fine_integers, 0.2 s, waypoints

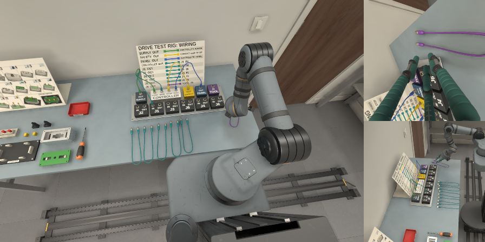R 526 -226 76, 59 -28 -76, -79 -39 -47, 31. Base. Head -8 62. Camera 4 160 908, 46 -7 -88, -14 -99 0
52647,-22635,7595,-23002,16573,-10313,3087,0,0,0,-1406,10824

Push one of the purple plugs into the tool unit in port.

54179,-25813,5868,-24439,14311,-12036,3088,-2,1,0,-1427,10819
